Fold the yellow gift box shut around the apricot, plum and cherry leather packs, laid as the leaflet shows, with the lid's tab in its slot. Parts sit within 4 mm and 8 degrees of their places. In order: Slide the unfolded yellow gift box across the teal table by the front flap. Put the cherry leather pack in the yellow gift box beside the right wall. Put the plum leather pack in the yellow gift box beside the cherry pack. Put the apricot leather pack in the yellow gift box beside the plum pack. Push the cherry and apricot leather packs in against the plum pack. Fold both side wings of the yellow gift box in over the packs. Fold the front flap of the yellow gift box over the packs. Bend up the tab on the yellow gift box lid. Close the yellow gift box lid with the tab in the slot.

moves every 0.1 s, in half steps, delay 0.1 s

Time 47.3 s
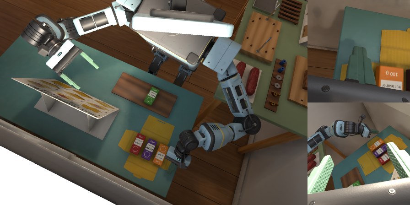C568 R456667332571541443430530435080e411701417 L540759259471577443411500545000e629723312

R547576461516544516485 L502504516
R547574461516544516500 L500504516500498502500
R547574463516546516484 L502504514
R547574463516546518500 L502504514500498500500
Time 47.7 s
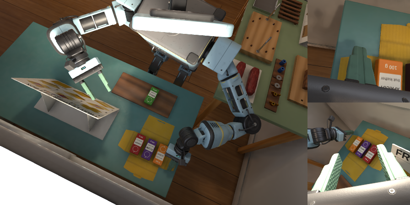C568 R466684323543556429410527466051e412698414 L540760262472577442410500544000e631723313

R545576463516546518484 L502504516
R543576463516546518500 L500506516500498500500
R543578465516546516485 L500506514
R545584463516546516500 L500504514
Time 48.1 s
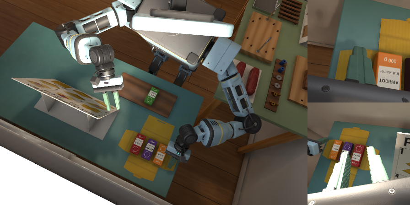C568 R475700315510569428401516502021e421695399 L540761265473576442409500542000e631724313

R543592461516544516493 L502502514500498500500
R539598463514538514500 L502504516
R533602463510530512495 L500506516500498500500
R523606465506520508500 L500504516
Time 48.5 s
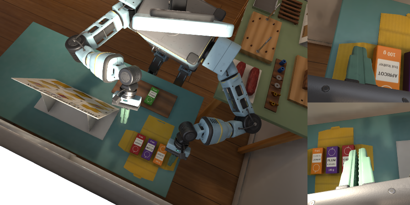C568 R484720306481576437406504533000e436699384 L541762268473576441409500541000e632725314

R515610466504512504500 L500504516500498500500
R507610468 L502504514
R505608470e522550495 L500504514
R501598478e516542500 L500502514500498500500
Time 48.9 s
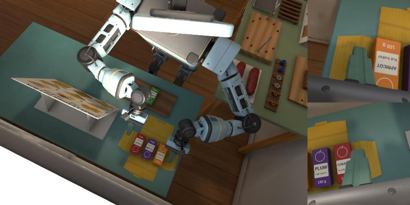C568 R487744299473577441409500541000e443710380 L541762272474576441408500540000e632725314

R502584486 L502504512
R500564494 L502502510
R500546498 L500502506
R500524500 L500502504
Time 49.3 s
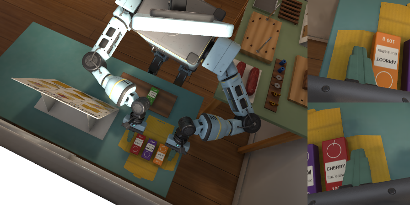C568 R487760296474576441409500541000e446717381 L541763274475576440408500539000e632726315

L500502502
R500500500
hold
R500502500 L500502500
R502508500500502500500 L498510498
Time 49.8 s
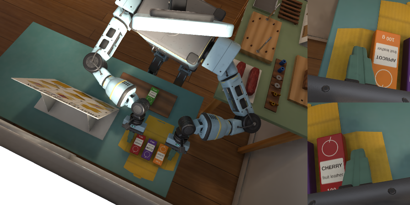C568 R487763296474576441409500540000e446718381 L541763274475576440408500539000e632726315

R506514502 L496520498
R506514502500502500500 L496518500
R502510500 L498510500
R500508500 L500506500
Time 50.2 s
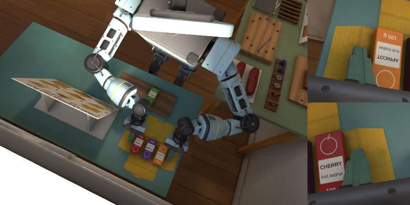C568 R488765296473576441409500542000e447719381 L541766274475576441408500539000e632727315

R500508500 L500506500
R500506500 L500508500
R500506500 L500508500
R500506500 L500506500
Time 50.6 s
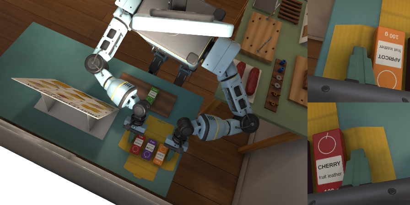C568 R488767296473576441409500542000e447720381 L541768274475576441408500539000e631728316

R500508500 L500506500
R500510500 L500508498
R500512500 L500510498
hold
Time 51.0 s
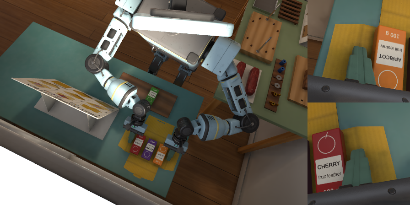C568 R488767296473576441409500542000e447720381 L541768274474576440408500539000e632728316

hold
R500504500 L500502500
R502494498 L500492500
R504486496 L496484500
R508482494 L492482502
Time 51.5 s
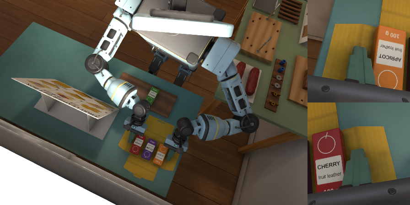C568 R488766296473576441409500542000e447720381 L541768274475576441408500539000e631728316

R512490494 L486490506
R514498494 L484498506
R514500494 L484500504
R514500496 L486500504
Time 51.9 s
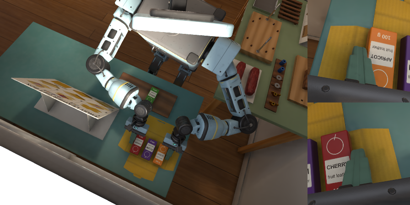C568 R491764295473576441409500542000e450719379 L538766275475576441408500539000e628729314

R514500496 L486500506e488500492
R514500496 L488500504
L492500502
hold
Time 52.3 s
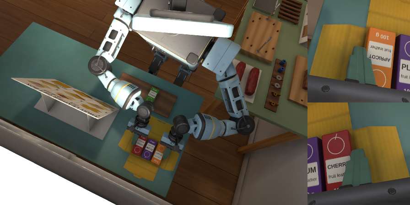C568 R493764294473576442409500542000e452719378 L535765276475576441408500539000e626730313

hold
R482500506 L518500494
R464500515 L538500485
R451500523e453494525 L551500479
